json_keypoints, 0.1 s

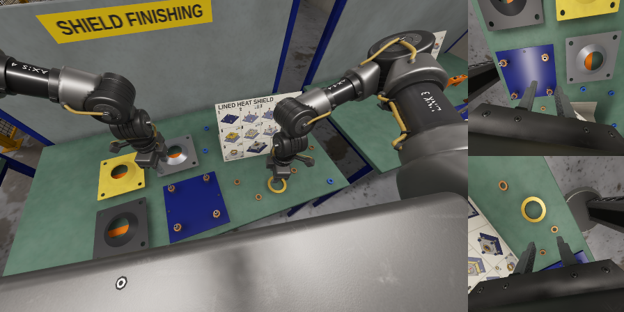R 365 -212 193, 0 0 -100, -98 18 0, 42. L 445 191 254, 0 1 -100, 98 -20 0, 35. Base. Head -10 58. Camera 118 -12 773, 52 -9 -85, -17 -98 0
{"right": {"points": [365.0, -212.2, 313.2, 395.5, -217.5, 193.3, 334.7, -206.6, 193.2]}, "left": {"points": [445.2, 190.3, 374.2, 472.4, 185.6, 254.2, 418.4, 196.4, 254.1]}, "base": [0.0, 0.0, 0.000], "head": [-0.174, 1.012]}

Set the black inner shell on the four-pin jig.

{"right": {"points": [364.8, -212.2, 312.9, 395.3, -217.4, 193.0, 334.6, -206.6, 192.9]}, "left": {"points": [418.2, 168.7, 333.0, 444.4, 160.0, 213.0, 392.5, 178.6, 213.0]}}
